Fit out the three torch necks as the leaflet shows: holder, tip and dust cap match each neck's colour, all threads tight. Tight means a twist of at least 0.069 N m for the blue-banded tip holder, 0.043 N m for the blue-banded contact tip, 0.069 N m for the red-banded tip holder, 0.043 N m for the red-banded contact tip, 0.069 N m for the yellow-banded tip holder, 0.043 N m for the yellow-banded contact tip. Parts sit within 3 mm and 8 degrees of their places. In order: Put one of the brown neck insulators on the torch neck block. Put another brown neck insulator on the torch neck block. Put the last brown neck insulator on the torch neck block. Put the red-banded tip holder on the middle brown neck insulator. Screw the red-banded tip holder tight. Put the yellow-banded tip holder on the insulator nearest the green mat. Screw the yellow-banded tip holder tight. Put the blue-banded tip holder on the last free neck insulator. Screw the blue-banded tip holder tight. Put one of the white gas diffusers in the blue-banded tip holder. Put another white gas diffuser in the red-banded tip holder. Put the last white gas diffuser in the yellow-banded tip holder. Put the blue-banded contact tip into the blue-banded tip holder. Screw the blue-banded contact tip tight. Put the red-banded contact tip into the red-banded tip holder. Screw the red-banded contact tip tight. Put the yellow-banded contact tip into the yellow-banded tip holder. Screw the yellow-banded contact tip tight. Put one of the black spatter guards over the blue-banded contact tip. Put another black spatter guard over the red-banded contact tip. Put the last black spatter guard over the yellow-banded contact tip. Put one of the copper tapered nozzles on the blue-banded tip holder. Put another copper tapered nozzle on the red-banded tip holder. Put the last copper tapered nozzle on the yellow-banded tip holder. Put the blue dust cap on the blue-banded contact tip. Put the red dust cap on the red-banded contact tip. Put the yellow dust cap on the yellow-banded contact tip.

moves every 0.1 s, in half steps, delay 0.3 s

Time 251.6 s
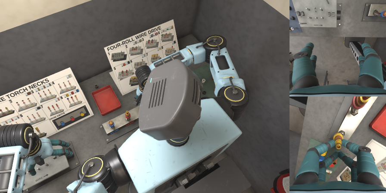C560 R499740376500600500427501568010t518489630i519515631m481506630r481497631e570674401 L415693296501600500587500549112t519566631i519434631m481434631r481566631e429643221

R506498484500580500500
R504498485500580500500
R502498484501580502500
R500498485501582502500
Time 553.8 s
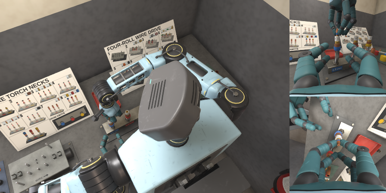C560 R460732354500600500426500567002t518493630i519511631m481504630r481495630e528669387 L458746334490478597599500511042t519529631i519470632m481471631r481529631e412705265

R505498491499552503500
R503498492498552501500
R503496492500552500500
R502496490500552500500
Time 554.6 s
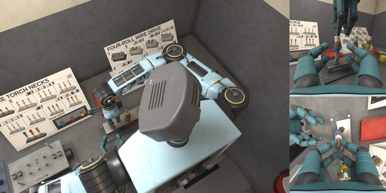C560 R461732351500600500479500598002t518493630i519511631m481504630r481495630e528670387 L458746334490478597599500511042t519529631i519470632m481471631r481529631e412705265

R499498492500552500500
R499498492498554501500
R499498492498554501500
R499498492501552502500
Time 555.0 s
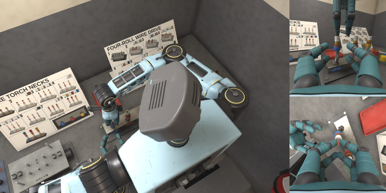C560 R461732350500600500504500600002t518493630i519511631m481504630r481495630e527671387 L458746334490478597599500511042t519529631i519470632m481471631r481529631e412705265

R497496493501552502500
R495498493501552502500
R495496493500552500500
R496496495500552500500
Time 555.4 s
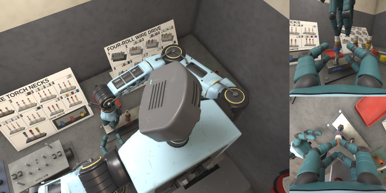C560 R460732349500600500537500593002t518493630i519511631m481504630r481495630e527671386 L458746334490478597599500511042t519529631i519470632m481471631r481529631e412705265

R494496496500552500500
R494498496501552502500
R494496496501552502500
R494496496501552502500
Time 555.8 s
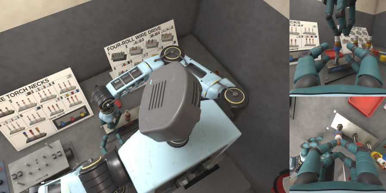C560 R459732348500600500559500581002t518493630i519511631m481504630r481495630e526672385 L458746334490478597599500511042t519529631i519470632m481471631r481529631e412705265

R494496496501552502500
R493496499501552502500
R493498499501552502500
R491498500501554502500i499468480
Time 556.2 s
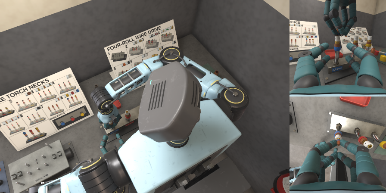C560 R458732347500600500582500558002t518493630i519511631m481504630r481495630e525672384 L458746334490478597599500511042t519529631i519470632m481471631r481529631e412705265

R491498500501554502500t501520489i499468480
R492496501501552502500i499468480
R493496503500552500500i499468480
R493496503500552500500i499468480e495508493
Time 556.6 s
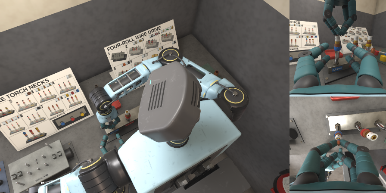C560 R457732346500600500594500535002t518493630i519511631m481504630r481495630e524672384 L458746334490478597599500511042t519529631i519470632m481471631r481529631e412705265

R493496503500552500500i499468480e495510493
R493498503503552501500i499468480
R493498505503552501500i498468479
R493498505503552501500i498468480
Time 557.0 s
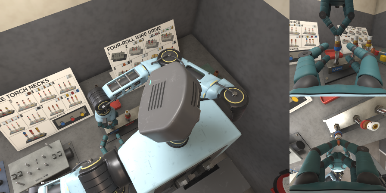C560 R455732346500600500600500503002t518493630i519511631m481504630r481495630e523674383 L458746334490478597599500511042t519529631i519470632m481471631r481529631e412705265

R496498506501544502500i498468480
Ri498468480
Ri498468480
R503498503500504500500i498468480
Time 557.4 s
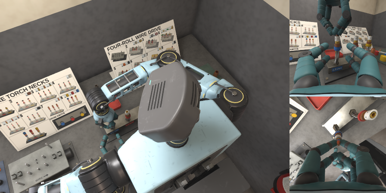C560 R454732346500600501597500476002t518493630i519511631m481504630r481495630e522674382 L458746334490478597599500511042t519529631i519470632m481471631r481529631e412705265

Ri498468480
Ri498468480
R503498503502502499500i498468480
R500498504502516499500i498468480
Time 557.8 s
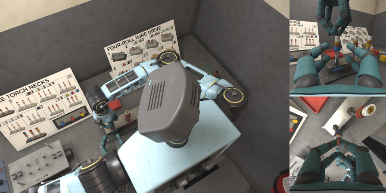C560 R454732346500600500596500472002t518493630i519511631m481504630r481495630e522675382 L458746334490478597599500511042t519529631i519470632m481471631r481529631e412705265

R499498507502530499500i498468480
R497496508501542502500i498468480
R497498508501548502500i498468479
R497498508501552502500i498468479
